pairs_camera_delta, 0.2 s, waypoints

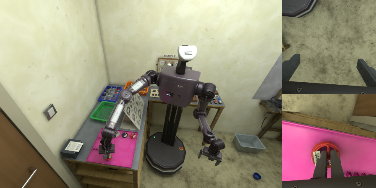R -261 477 990, -14 81 57, -98 -1 -22, 6. L 503 501 973, 0 80 59, 89 27 -37, 110. Base. Camera 1818, 0 -81 -59

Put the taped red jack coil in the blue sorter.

R: position x=-11 y=-45 z=+3 rotation rx=+0.3 ry=+2.9 rz=+0.9 grip=-6 | L: position x=+0 y=-1 z=+0 rotation rx=-0.1 ry=+0.0 rz=+0.0 | base forward=+0 left=+0 turn_left=+0.0
